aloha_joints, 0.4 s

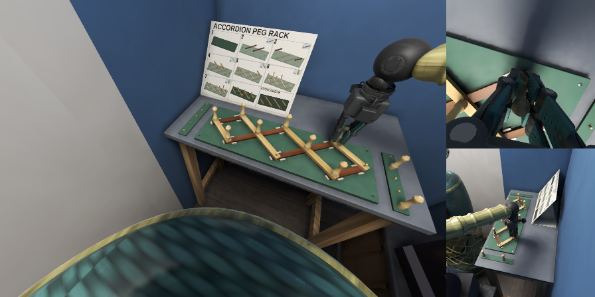R joints 133 39 55 117 118 72 59, 632 -128 53, 0 0 -100, 6 -100 0, 14. Torso joints 454. Base. Camera 118 36 435, 56 30 -77, 47 -88 0
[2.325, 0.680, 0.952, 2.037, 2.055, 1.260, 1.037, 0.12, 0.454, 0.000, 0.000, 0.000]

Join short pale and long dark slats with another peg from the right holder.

[2.320, 0.677, 0.949, 2.038, 2.050, 1.253, 1.040, 0.00, 0.454, 0.000, 0.000, 0.000]
